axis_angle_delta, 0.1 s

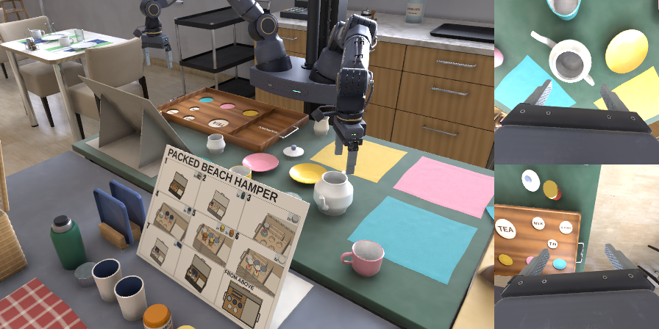R 463 -456 222, 0 0 -100, 18 -98 0, 110. L 617 501 147, 0 0 -100, -71 -70 0, 95. Base. Camera 1521 916 711, -66 -56 -51, -63 77 -3

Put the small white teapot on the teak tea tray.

right position: 0.1 -0.1 0.0
left position: 0.1 -0.1 0.1
base: 3.1 -0.7 0.0
